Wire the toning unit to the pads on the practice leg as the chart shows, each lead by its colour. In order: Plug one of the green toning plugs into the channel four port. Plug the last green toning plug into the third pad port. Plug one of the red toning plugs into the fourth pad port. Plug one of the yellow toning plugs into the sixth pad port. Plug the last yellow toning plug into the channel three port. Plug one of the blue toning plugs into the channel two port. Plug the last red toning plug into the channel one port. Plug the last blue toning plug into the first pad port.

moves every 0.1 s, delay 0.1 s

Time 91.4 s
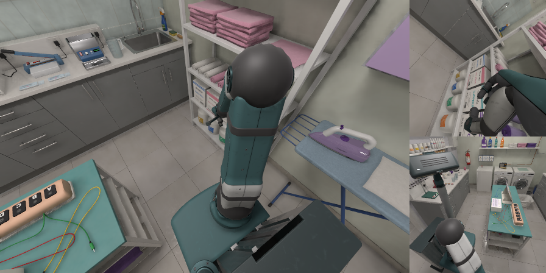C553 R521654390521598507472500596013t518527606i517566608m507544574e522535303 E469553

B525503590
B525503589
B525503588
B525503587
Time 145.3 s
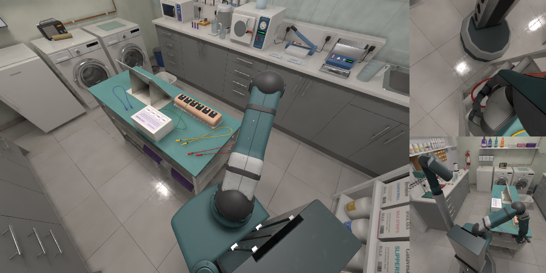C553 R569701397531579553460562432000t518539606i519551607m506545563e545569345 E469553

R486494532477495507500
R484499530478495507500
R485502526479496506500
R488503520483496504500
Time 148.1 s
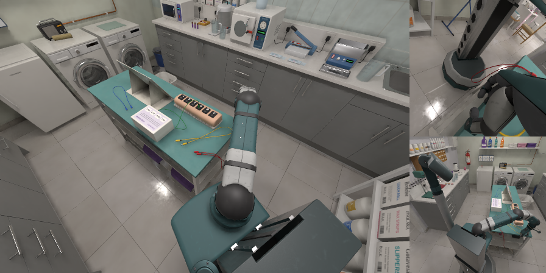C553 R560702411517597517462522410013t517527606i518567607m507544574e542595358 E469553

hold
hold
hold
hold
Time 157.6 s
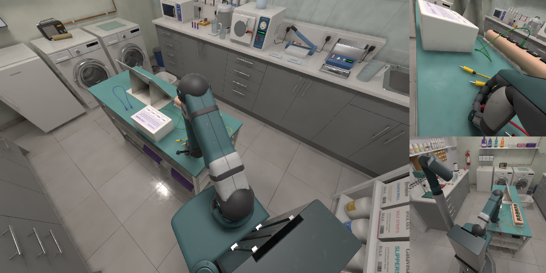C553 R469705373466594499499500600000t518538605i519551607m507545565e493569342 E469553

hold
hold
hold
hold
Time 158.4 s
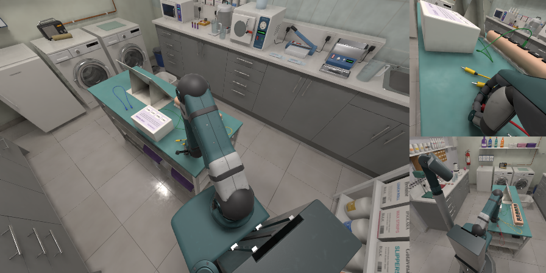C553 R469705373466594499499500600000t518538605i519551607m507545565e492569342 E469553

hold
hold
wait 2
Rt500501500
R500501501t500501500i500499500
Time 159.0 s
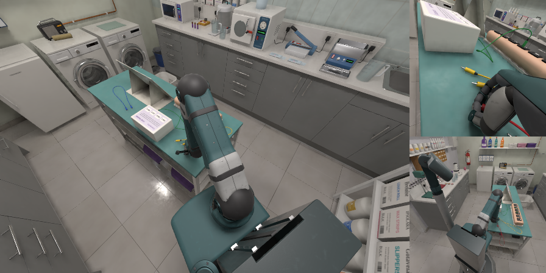C553 R469705373466594499499500600000t518538606i519551607m507545565e492569342 E469553

Rt500498500i500502500
Rt500496500i499504500
Rt500491500i499511500m500500501
R500500500t499487500i498517500m500500502
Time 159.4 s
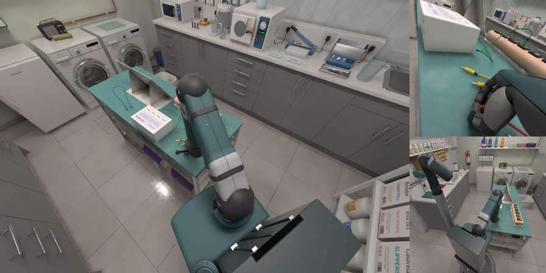C553 R469705373466594499499500600004t518532605i519559607m507545566e492569342 E469553

Rt499488502i498516500m500497505
Rt498490501i498512500m499499507
Ri499502501
R500500500i500496501
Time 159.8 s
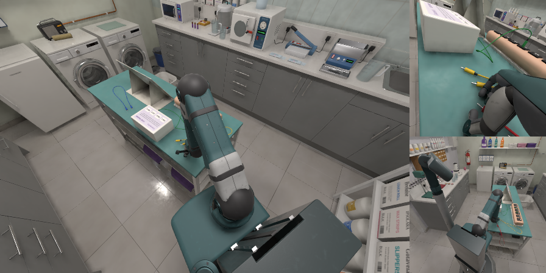C553 R469705373466594499499500600021t517522606i517572607m506543573e492569342 E469553

R501499500t499497501i500498501m500500502
R504499499500500499500t500503500i500497500
R508498499
R510499499500500498500t500505500
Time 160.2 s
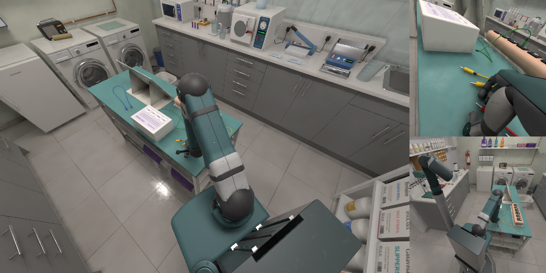C553 R471705373467594499499500600018t517522606i517568608m506543574e493568342 E469553

R511499499500500498500t500504500
R511499499500500498500
R510499499500500498500t500501499i500497499m500500499
R508500499t501500500i500499500m500501500
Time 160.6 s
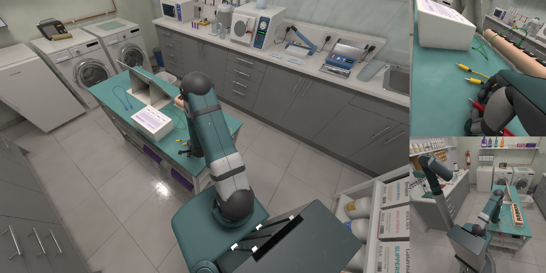C553 R476704372470595499499500600014t517526606i517566607m506543574e496567342 E469553

R506501499i500498500
R503503499t501501500i500501500
R501504500500500500500
Rt500501500
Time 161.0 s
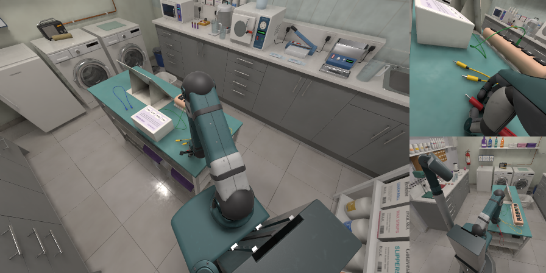C553 R477705372470595500499500600013t518527606i517567607m506544574e496568343 E469553

hold
Rm500499500
Ri500500501
R502501499500502501500t499500501
R504500497500506505500
R505499496500508506500
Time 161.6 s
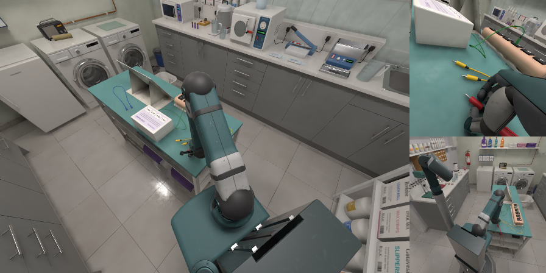C553 R478705371466594501504500600012t517527606i518567608m506543574e497568343 E469553

R504499497500505504500t499500501
R501500499
Rt500500499
hold
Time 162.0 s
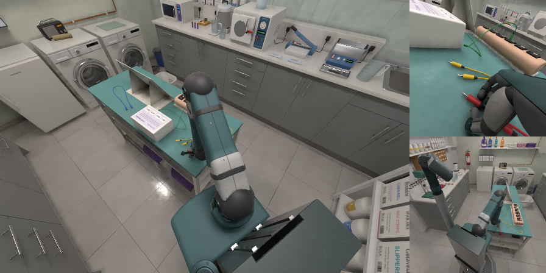C553 R478705371464593502507500600013t517527607i518567608m506543574e497569344 E469553

hold
R500501501t501505500i501494499
R501502501
Ri500495500
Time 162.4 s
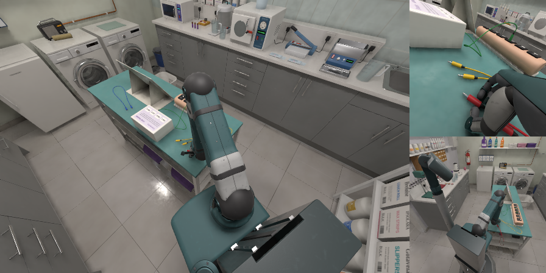C553 R478705371465593502507500600006t518531606i518562607m506543574e497569344 E469553

Ri500495500
hold
Rt499502500i500495500
Rt499503500i500495500
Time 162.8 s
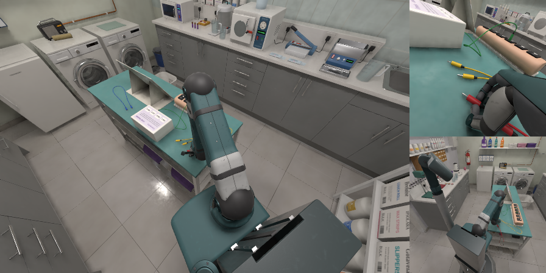C553 R478705371465593502507500600002t518533606i518557608m506543574e497569344 E469553

Rt499500500i500500501
Rt500502498i500498498m500501499
Rt501505497i501495496m500500497
R500500500t501507497i501493496m500500497
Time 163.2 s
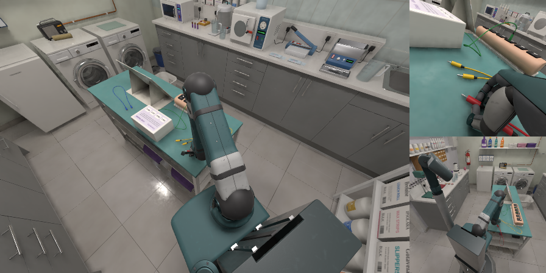C553 R478705371465594502507500600001t518534605i519557607m506544573e497569344 E469553

Rt501505498i501495497m500500497
Rt500503499i500496499m500500497
Rt500502500i500497500m500500497
Rm500500497
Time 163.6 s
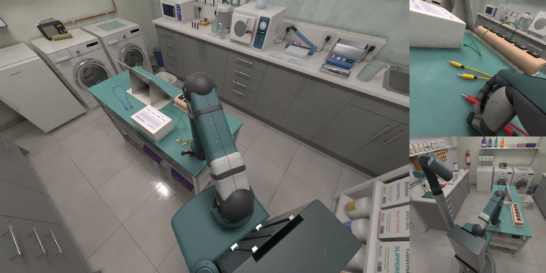C553 R478705371465594502507500600000t518534606i519556608m506543569e497569344 E469553

Rt500502499i501497498m500500497
Rm500500497
R500499500
R500497500m500501498
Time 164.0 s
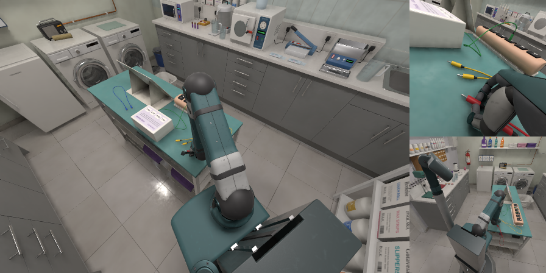C553 R478705371465594502507500600001t518534606i519557607m506544565e497569344 E469553

R500494500
R500490500
R500487500
R499485500
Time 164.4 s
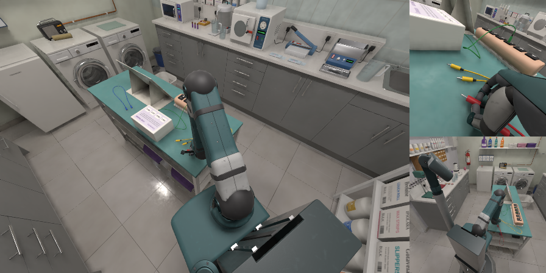C553 R478701371465594502507500600001t518534606i519557607m506544564e498565342 E469553

R499484501
R499490500
R500496500
hold
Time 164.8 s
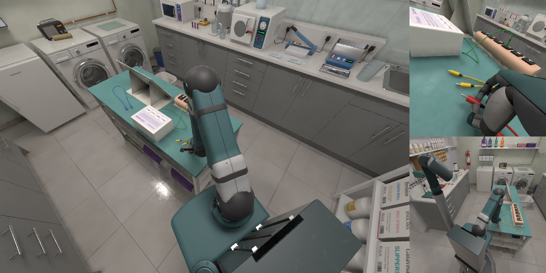C553 R478697371465593502507500600001t518534606i519557607m506544564e499561339 E469553

hold
hold
R497487503502496497500t500503498i500496498
R493473508505490494500t501505497i501494497
R490460514508486491500t501506497i501493497
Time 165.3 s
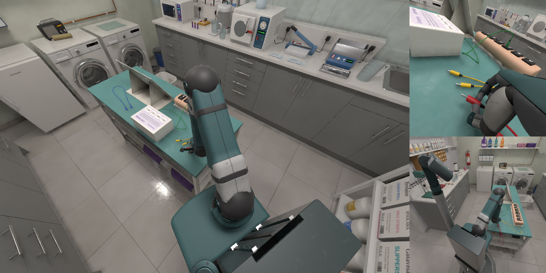C553 R477694372467594503503498600001t518534606i519556607m506544564e500556334 E469553

R488454520509483489500i501494497m500500499
R488453525511482487500
R490456527513482486500
R493459531514482485500
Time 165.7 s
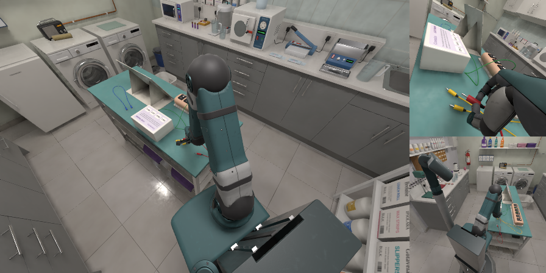C553 R473674383484598512475484595001t518535606i519556607m506544563e505545321 E469553

R494461534515482484500
R494463537516483483500
R494464538517483483500t501508497i502492496
R495465538517484482500t501509496i502491495
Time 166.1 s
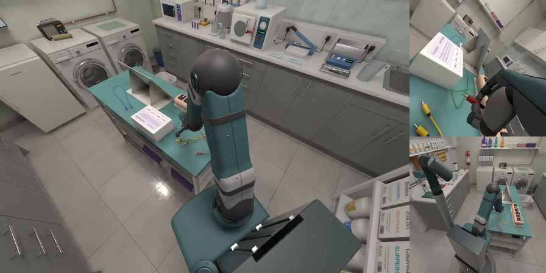C553 R471658398502595532447474581000t518535606i519556607m506544563e507541315 E469553

R496466538518485482500t501511495i502490494
R498470540518486481500t501512494i501488493
R499476544519487481500t502513493i501487492
R502485547519489481500
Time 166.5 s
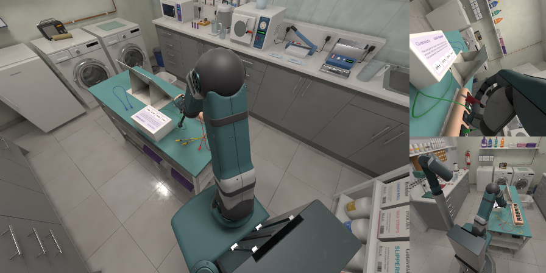C553 R471645416517581557425473561000t518535606i521555607m506544563e507542317 E469553

R504494549518491481500t503515492i501486491
R507501550517493482500
R509506551517494483500
R510508550517495483500
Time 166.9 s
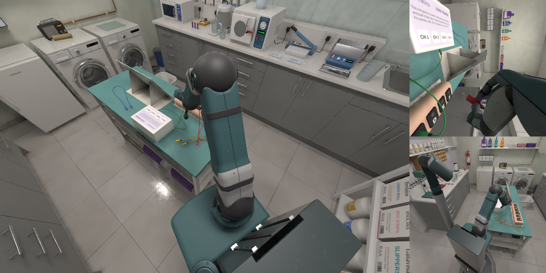C553 R473643435527562574414480547000t519535606i519555607m506544563e505550329 E469553

R510508549517496483500
R510513547516497483500
R509521544514498484500
R507532534511499487500
